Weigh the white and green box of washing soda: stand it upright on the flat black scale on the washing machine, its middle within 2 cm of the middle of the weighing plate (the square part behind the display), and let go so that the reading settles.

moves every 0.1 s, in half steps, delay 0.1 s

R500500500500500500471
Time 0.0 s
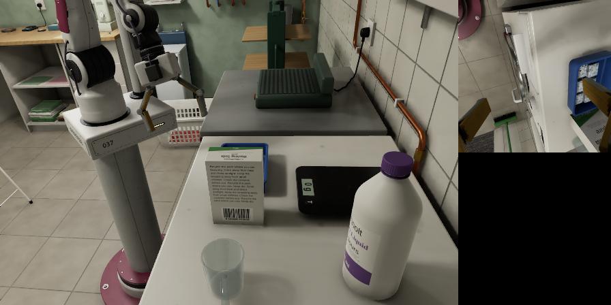C532 R458600442524593472597474496144

R500500496502502499500
R503498490505506496500
R505496479510514492500
R508492467516520487500
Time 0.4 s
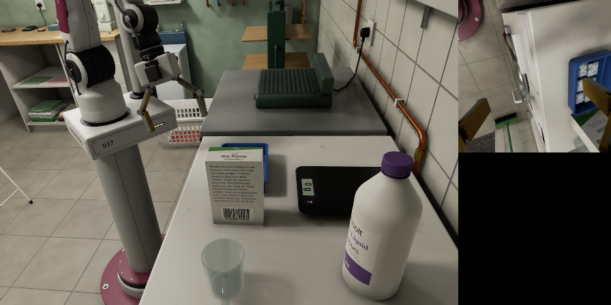C532 R458600441524593473596473494142

R510490455521528483500
R511488446524532480500
R512488444526534479500
R513486441526534479500
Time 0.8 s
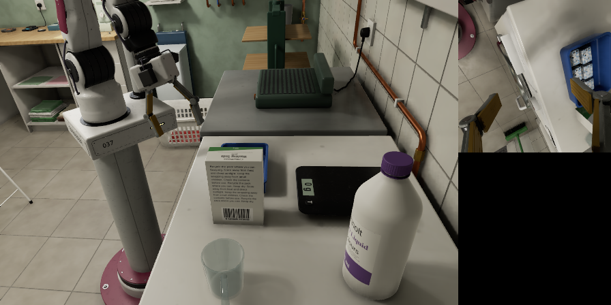C532 R459598434529594480591467476115

R516486442526534479500
R516486442525536477500
R516486442525536477500
R513486441527536476500
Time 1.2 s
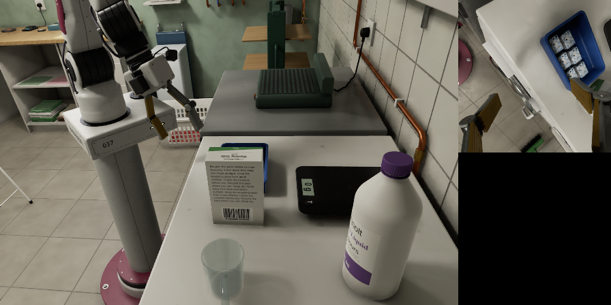C532 R462596425537592487580461454115

R513486441527534476500
R513486441527534476500
R515486440526536479500
R513486441526536479500
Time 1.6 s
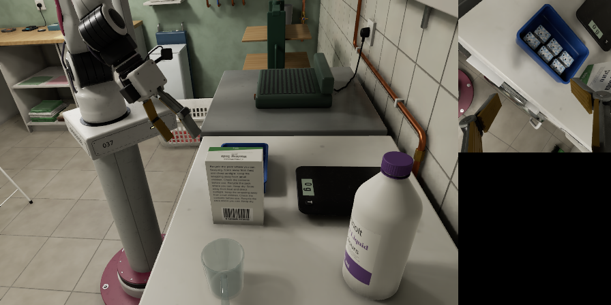C532 R464594416547588493564461434115

R513486441526536479500
R513486441527534476500
R513486441527534476500
R513486441527536476500
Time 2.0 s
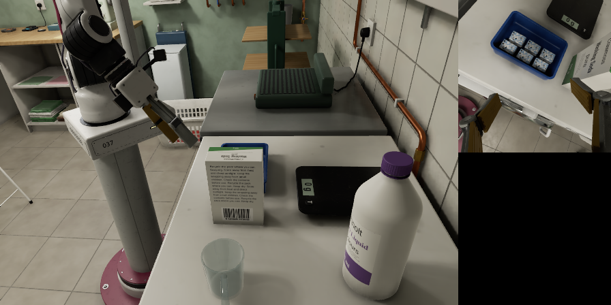C532 R466591406556583496545466417115

R513486441526536479500
R513486441526536479500
R515486438526536479500
R513486441525536477500
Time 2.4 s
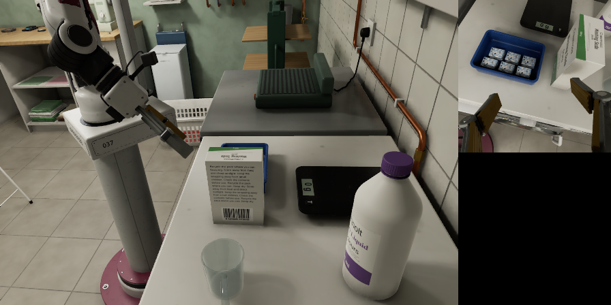C532 R468589397564576496523475406115

R513486439525536477500
R513486439525534477500
R514486443526532479500
R512488448524530480500
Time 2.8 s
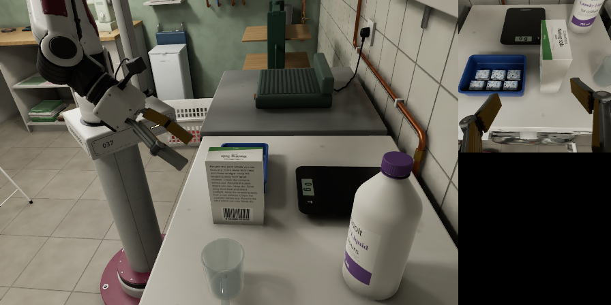C532 R470587387572569493502488401115

R510490460519524484500
R506494472513518489500
R502496484
R502498493
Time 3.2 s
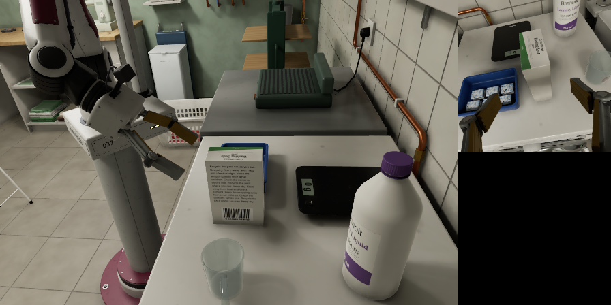C532 R472585380577563491488499401115

hold
hold
hold
R520506496
R543514494
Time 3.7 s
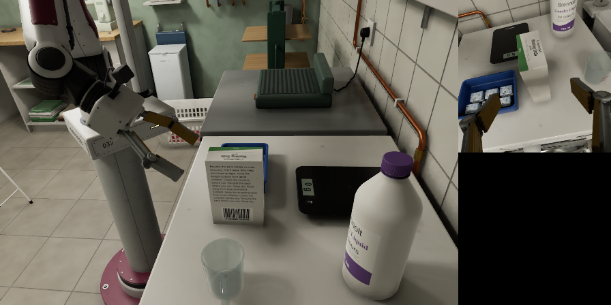C532 R472585380577563490487500401115

R575526490
R596532486
R604536487
R598532487499502498460
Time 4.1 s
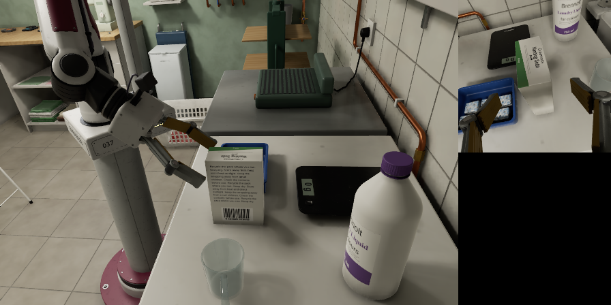C532 R484589378577563490487500401115

R578526491499502498460
R557518493499502498460
R532510494
R516504498500500500460
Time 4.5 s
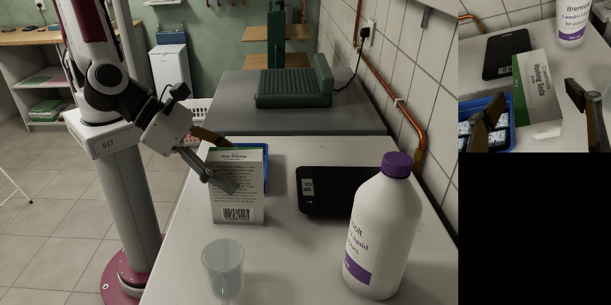C532 R496593376577563490487500401086

R506502498500500500460
R502500499500500500460
R500502500500500500490
R500502500500500500490
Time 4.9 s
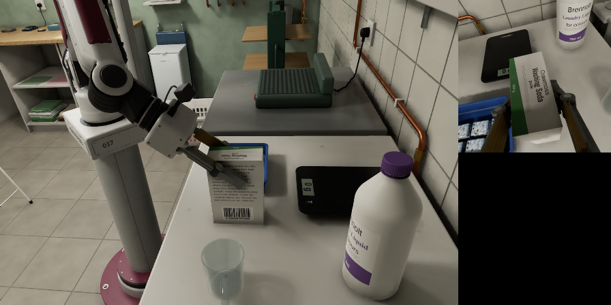C532 R497594376577562490487500401049

R501502502500500500490
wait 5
R500482500
R501462502
R507430502
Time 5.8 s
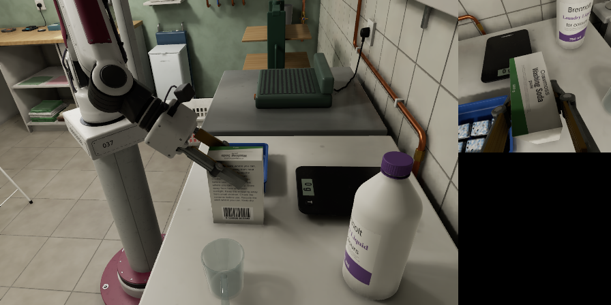C532 R497593376577563490487500401049

R514412503
R523420504
R530442505
R523468504
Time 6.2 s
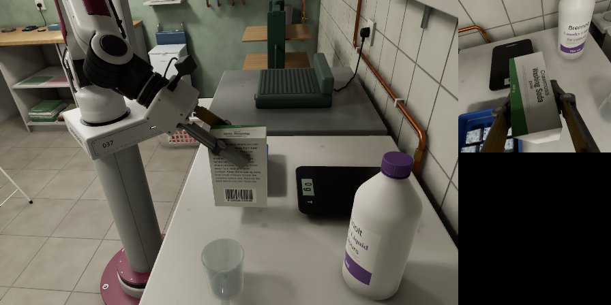C532 R500581377577563490487500401049

hold
R504494500
hold
hold
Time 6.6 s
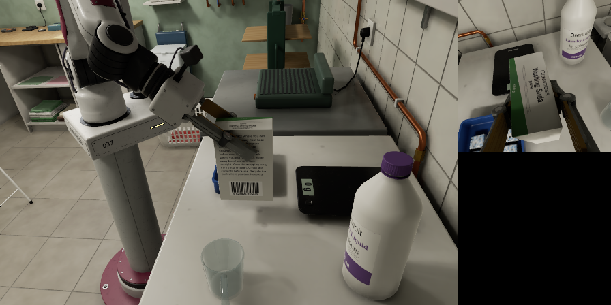C532 R502579377577563490487500401049

hold
R519498503
R542498509
R578498517
R603498522
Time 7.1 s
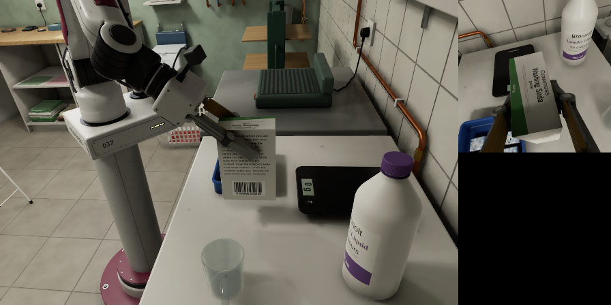C532 R505579378577563490487500401049

R622498525
R629498527
R631500526
R631500528
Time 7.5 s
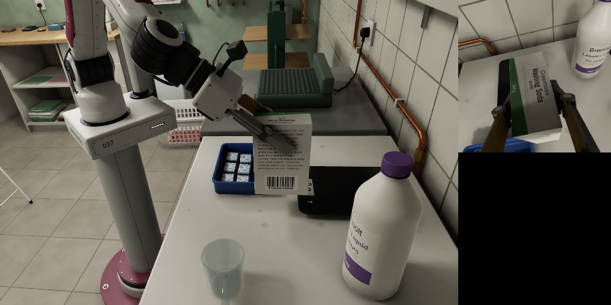C532 R522579381577563490487500401049

R633504527
R633508527
R629516527
R622524525499500498500
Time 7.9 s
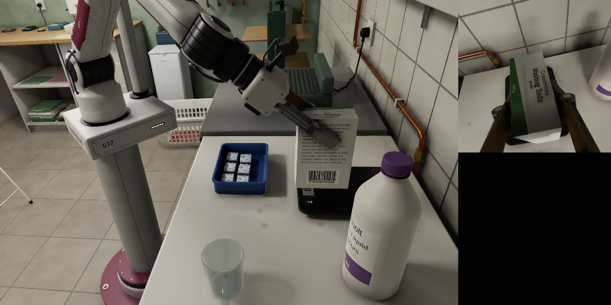C532 R544580385577563490487500401049

R596532520
R567538512
R534538506
R513532501
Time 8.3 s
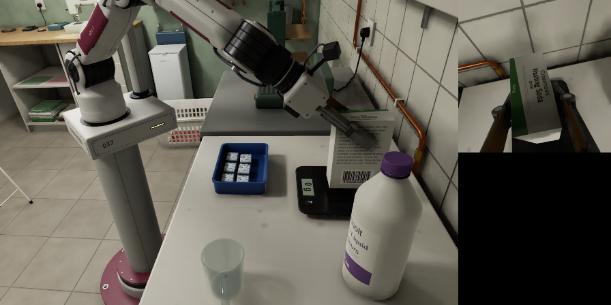C532 R561585389577563490487500401049

R502520499
hold
hold
hold
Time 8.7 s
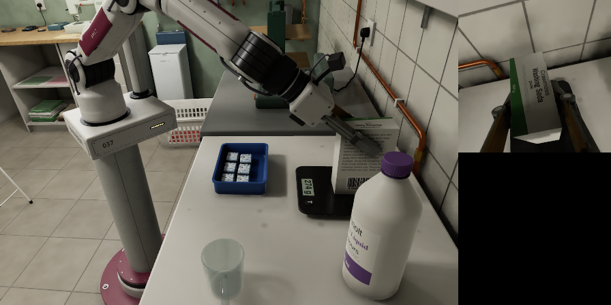C532 R563589389578562490487500401049

R500506500500500500540
R500506500500500500540
R500506500500500500540
R498504501500500500540
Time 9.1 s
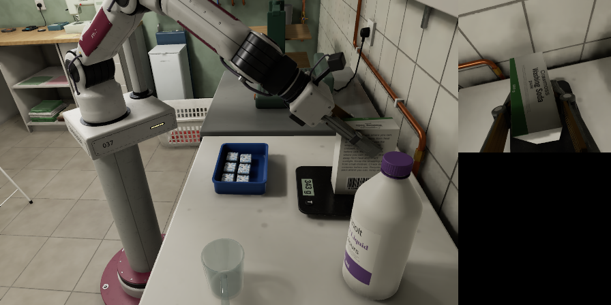C532 R563589389577562490487500401049

R498504501500500500540
R500500500500500500540
R500500500500500500529
hold
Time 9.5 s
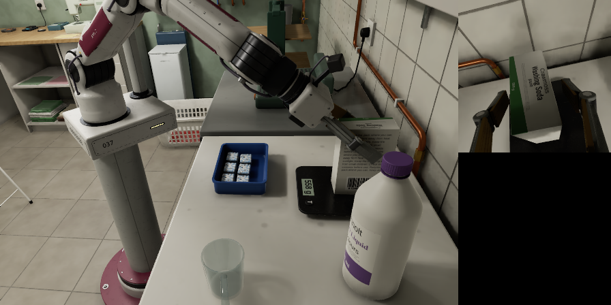C532 R563590389577562490487500401089

R500500500
hold
hold
hold
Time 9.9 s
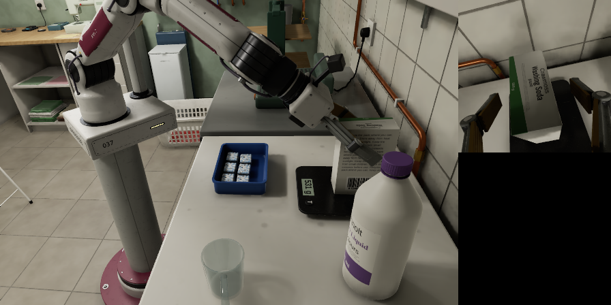C532 R563590389577562490487500401115

R490496502
R469488503
R436474508
R403460510
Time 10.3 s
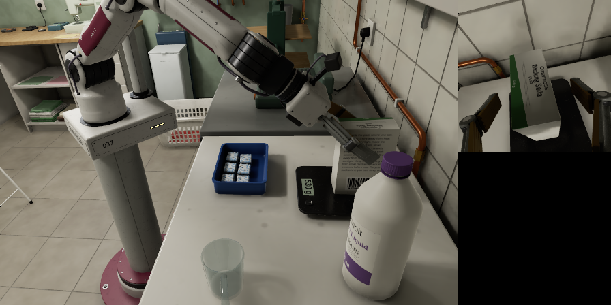C532 R560589389577562490487500401115

R381452514
R371448516
R382454516
R406464513
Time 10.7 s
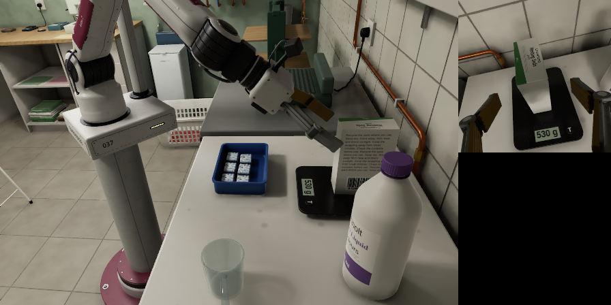C532 R542581392578562489487500401115

R437478510
R467488504501498502500
hold
hold
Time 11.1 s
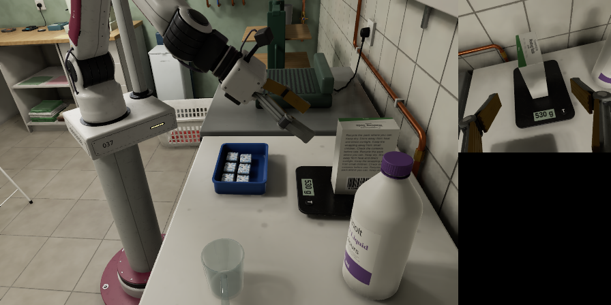C532 R532577393578562490487500401115

hold
hold
hold
hold
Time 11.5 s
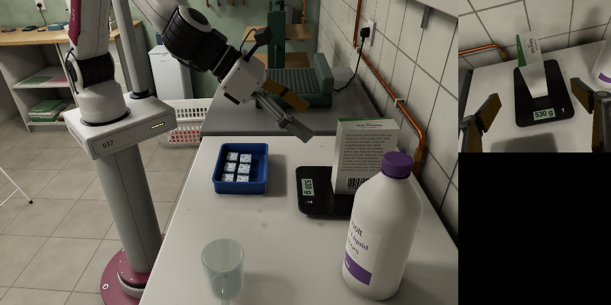C532 R532577393577562490487500401115

hold
hold
hold
hold
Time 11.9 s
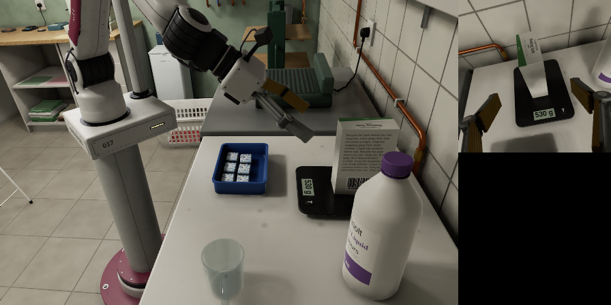C532 R532577393577563490487500401115

hold
hold
hold
hold
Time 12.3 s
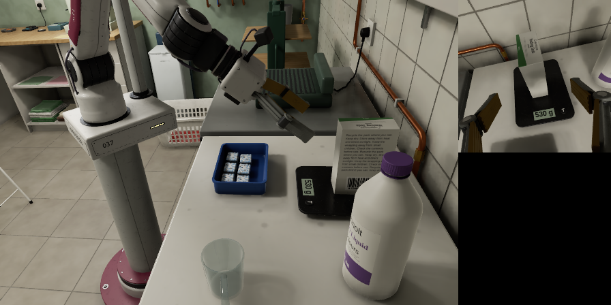C532 R532577393577563490487500401115

done
